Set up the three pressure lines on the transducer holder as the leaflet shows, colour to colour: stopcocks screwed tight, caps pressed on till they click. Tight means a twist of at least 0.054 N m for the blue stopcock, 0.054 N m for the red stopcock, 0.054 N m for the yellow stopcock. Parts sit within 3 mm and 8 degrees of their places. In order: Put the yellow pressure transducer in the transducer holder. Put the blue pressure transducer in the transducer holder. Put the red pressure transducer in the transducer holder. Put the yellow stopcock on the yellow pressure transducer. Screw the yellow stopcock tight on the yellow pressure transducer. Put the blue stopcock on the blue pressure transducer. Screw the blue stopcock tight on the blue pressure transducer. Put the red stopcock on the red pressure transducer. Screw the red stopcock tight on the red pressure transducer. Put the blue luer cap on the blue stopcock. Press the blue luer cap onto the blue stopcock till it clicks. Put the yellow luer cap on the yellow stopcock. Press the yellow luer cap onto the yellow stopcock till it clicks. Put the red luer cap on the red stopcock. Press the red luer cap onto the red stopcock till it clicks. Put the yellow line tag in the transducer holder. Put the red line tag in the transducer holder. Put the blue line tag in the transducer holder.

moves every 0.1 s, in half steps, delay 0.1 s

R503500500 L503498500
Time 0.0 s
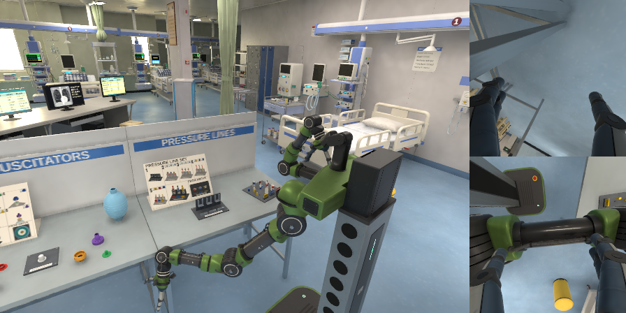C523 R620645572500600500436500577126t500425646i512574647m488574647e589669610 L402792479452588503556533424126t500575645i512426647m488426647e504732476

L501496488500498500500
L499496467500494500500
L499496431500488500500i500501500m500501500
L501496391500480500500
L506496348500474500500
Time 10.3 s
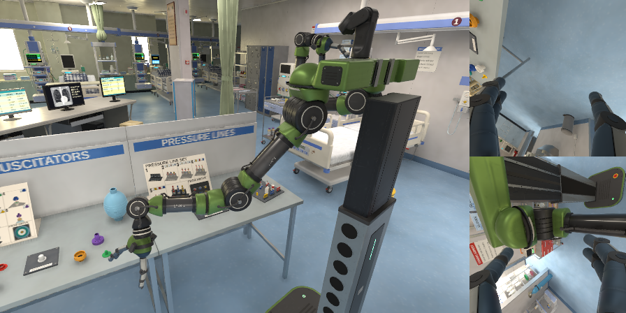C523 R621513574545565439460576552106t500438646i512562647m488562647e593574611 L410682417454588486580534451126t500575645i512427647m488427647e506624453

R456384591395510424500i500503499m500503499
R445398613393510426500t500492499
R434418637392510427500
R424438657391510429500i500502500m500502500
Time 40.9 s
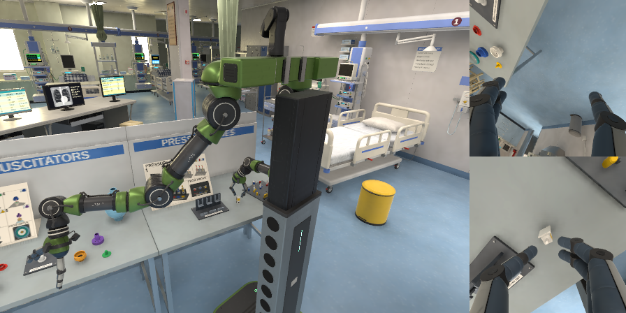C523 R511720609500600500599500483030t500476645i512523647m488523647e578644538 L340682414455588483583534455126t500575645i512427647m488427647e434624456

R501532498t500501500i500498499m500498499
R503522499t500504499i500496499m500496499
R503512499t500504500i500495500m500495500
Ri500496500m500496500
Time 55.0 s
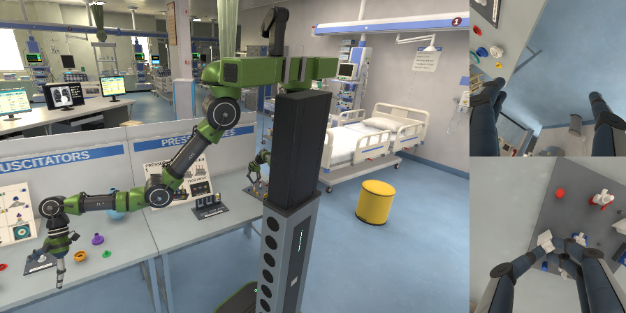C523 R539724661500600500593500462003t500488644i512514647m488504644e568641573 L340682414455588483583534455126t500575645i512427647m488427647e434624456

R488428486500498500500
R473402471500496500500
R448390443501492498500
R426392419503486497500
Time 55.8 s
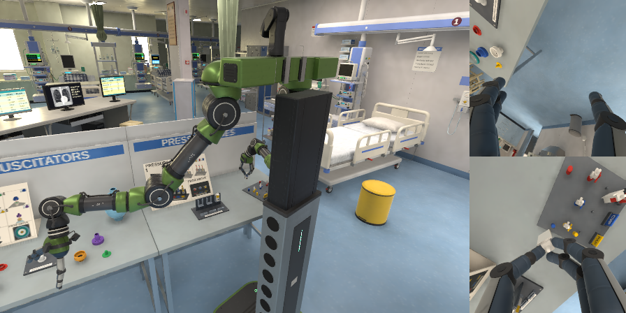C523 R523699644504600504596497472003t500488644i512514647m488504644e568644558 L340682414455588483583534455126t500575645i512427647m488427647e434624456

R376464373507468490500
R374472372507468490500
R373478370507468490500
R374484368507470490500
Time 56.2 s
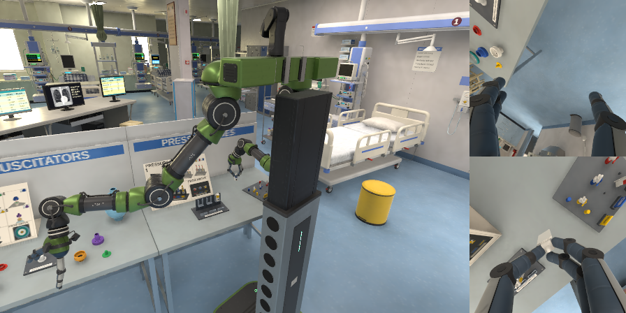C523 R503694625509599509599492488003t500488644i512514647m488504644e569645551 L340682414455588483583534455126t500575645i512427647m488427647e434624456

R373492370507472490500
R374500372506474492500
R375510375503476493500
R379518377502480494500
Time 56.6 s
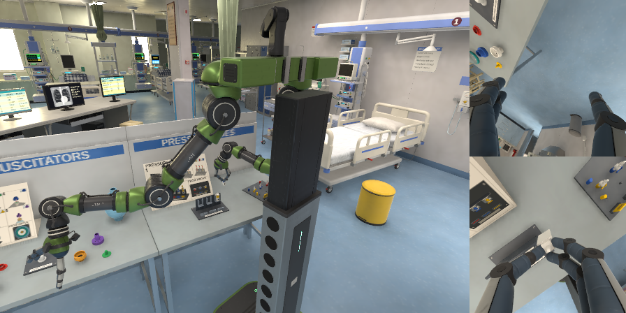C523 R484693606513598514599486502003t500488644i512514647m488504644e567645551 L340682414455588483583534455126t500575645i512427647m488427647e434624456

R395530390502486496500
R415538409501492498500
R444542442
R470538468
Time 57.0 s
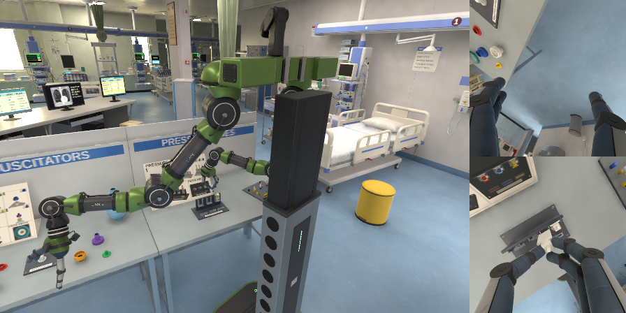C523 R468697589515597517598483509003t500488644i512514647m488504644e559644553 L340682414455588483583534455126t500575645i512427647m488427647e434624456

R489528489
R499518497
hold
hold
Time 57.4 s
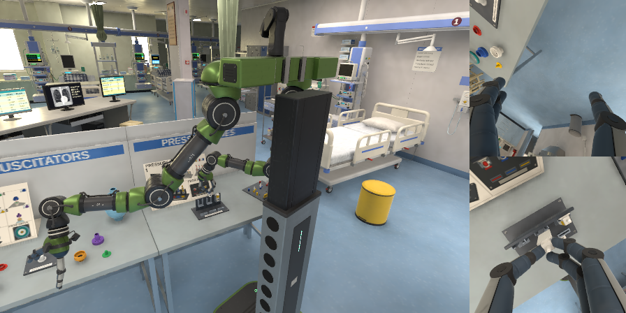C523 R465702587515598516598484510003t500488644i512514647m488504644e557644553 L340682414455588483583534455126t500575645i512427647m488427647e434624456

hold
R503500499
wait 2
R502502501501502498500
R502506501506506496500i500487495
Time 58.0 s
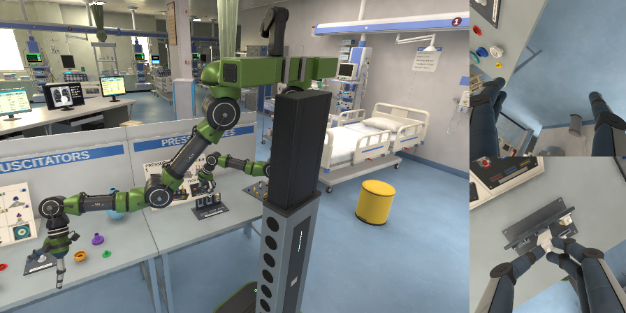C523 R465702587514598516598484510003t500488644i512514647m488504644e557644553 L340682414455588483583534455126t500575645i512427647m488427647e434624456

R499510502509510493500
R500512500512512492500
R499512502
R499510502
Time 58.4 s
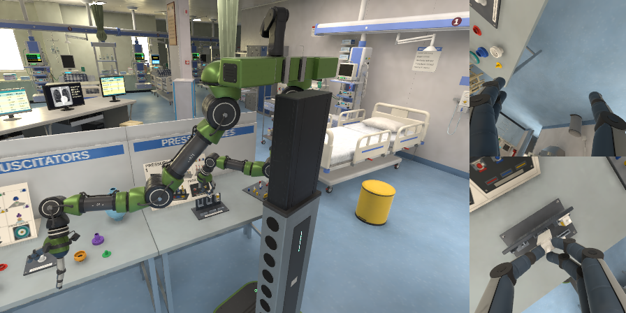C523 R465704587519596520598480504003t500488644i512513647m488504644e555643553 L340682414455588483583534455126t500575645i512427647m488427647e434624456

R498506504
R500504504
R499500506500500500500
R499500506
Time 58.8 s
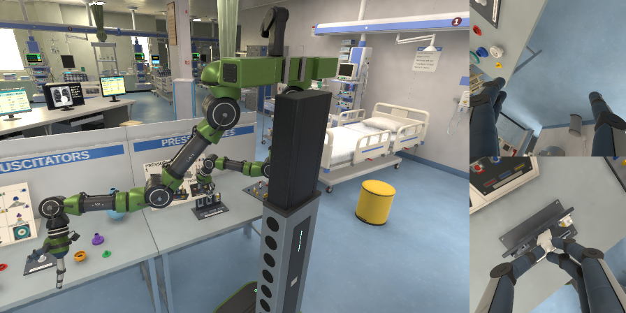C523 R464705588520596521598479502003t500488644i512513647m488504644e554643553 L340682414455588483583534455126t500575645i512427647m488427647e434624456

R498500504
R497500501
R496502498500498500500
R497502497500496500500
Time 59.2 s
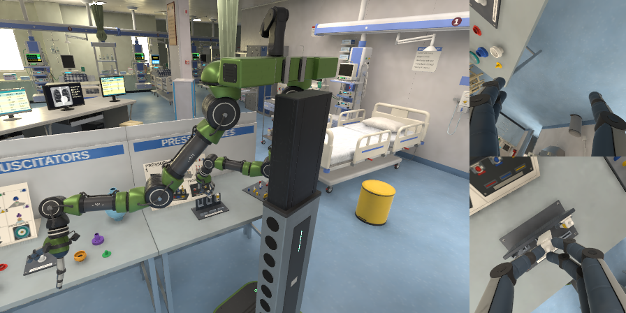C523 R464705588520596521598479503003t500488644i512513647m488504644e553643553 L340682414455588483583534455126t500575645i512427647m488427647e434624456

R500502496t500506499
R502502496500496500500
R502500496
R500500496
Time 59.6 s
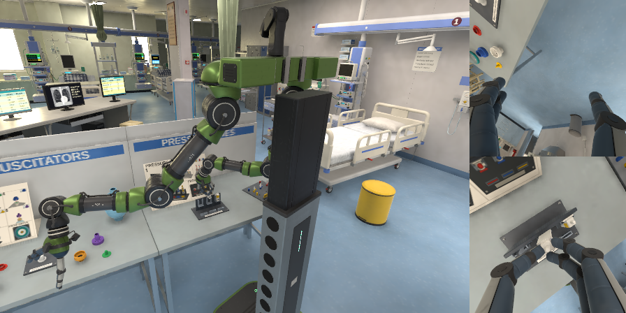C523 R463706588520596521598479505004t500487645i512513647m488504644e553643553 L340682414455588483583534455126t500575645i512427647m488427647e434624456

R500500496t500505498i500489495m500501500
R499500497499500502500t500504498i500490496m500501501
R504500502492500508500i500491497m500502501
R508500506486500513500
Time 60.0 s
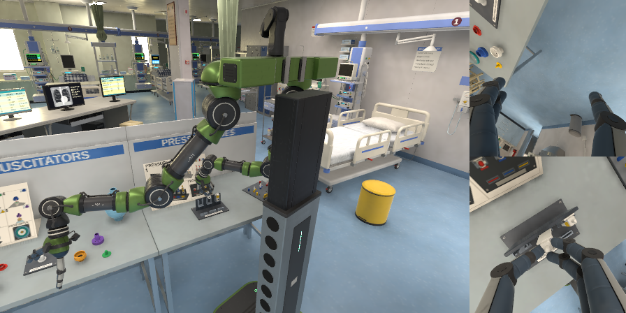C523 R463706587520596521598479505005t500487645i512513646m488505644e552643553 L340682414455588483583534455126t500575645i512427647m488427647e434624456

R513502510480500517500
R515504511479500519500t500506498i500490496m500499500
R514506513480500517500
R511508509483500514500
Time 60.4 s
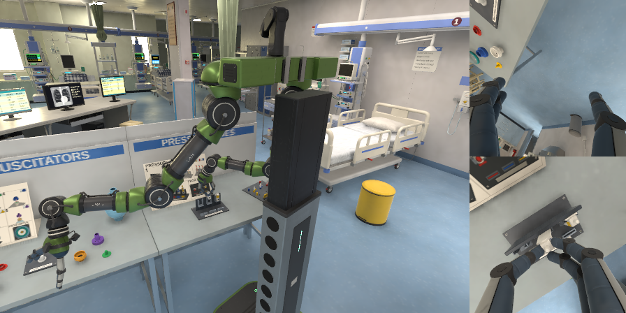C523 R464707588511599512599488507005t500487645i512513647m488506645e556644553 L340682414455588483583534455126t500575645i512427647m488427647e434624456

R510512507489500511500t500505498
R507514503
R506514502
R504514502
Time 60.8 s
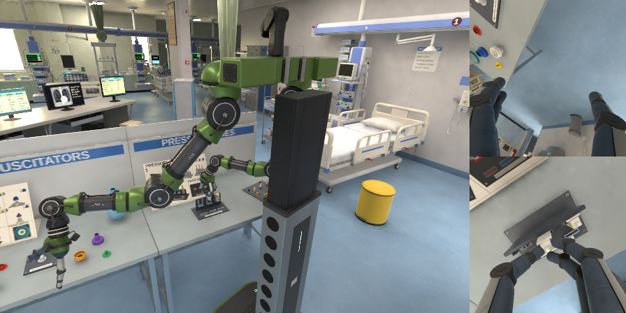C523 R465708589506600506600493507004t500487645i512513647m488505644e558644553 L340682414455588483583534455126t500575645i512427647m488427647e434624456

R502514501
R502514501
R504514502
R504514500
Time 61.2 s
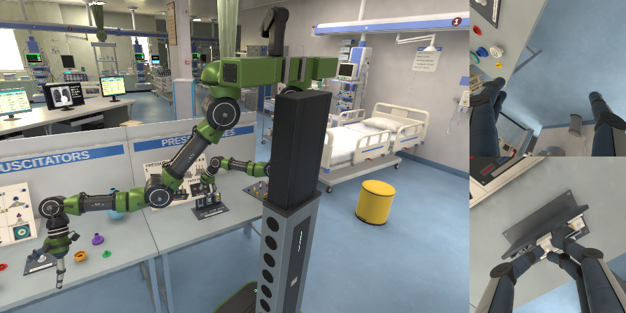C523 R465711589506600505600494507004t500487645i512513647m488505644e558644554 L340682414455588483583534455126t500575645i512427647m488427647e434624456

R504514502
R504516500
R504514500
R504510500
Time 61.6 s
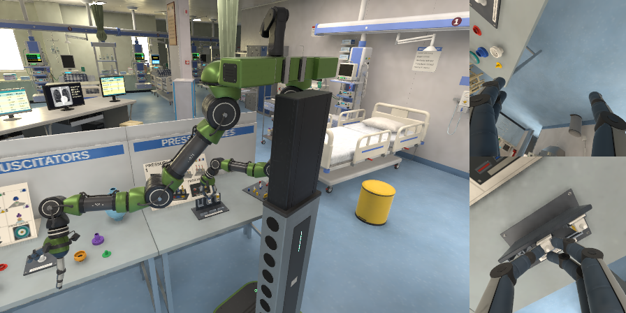C523 R465713589506600506600494507004t500487645i512513647m488505644e558644554 L340682414455588483583534455126t500575645i512427647m488427647e434624456

R502498501
R504498500t500505499i500488495
hold
hold
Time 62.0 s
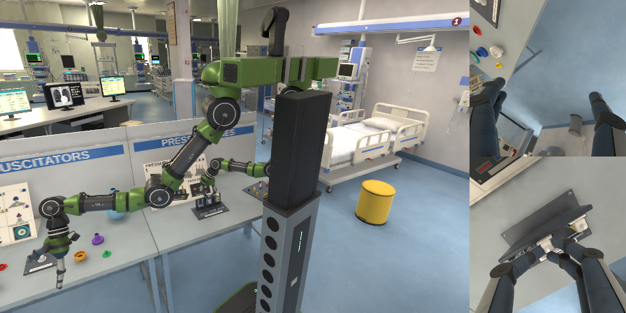C523 R465713589506600506600494507004t500487645i512513647m488505644e558644554 L340682414455588483583534455126t500575645i512427647m488427647e434624456

hold
hold
Rt500505498i500490496
Rt500502500i500496499
Rt500499500i500501500
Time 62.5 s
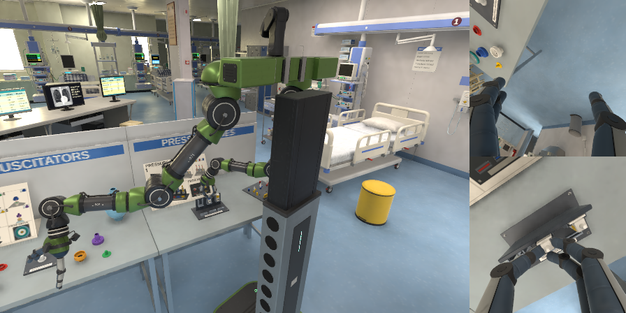C523 R465713589506600506600494507004t500487645i512513647m488505644e558644554 L340682414455588483583534455126t500575645i512427647m488427647e434624456

R503498499t500498500i500502500m500502500
Rt500496500i500503499m500504500
Rt500495500i500504499m500505500
Rt500493500i500506500m500511501
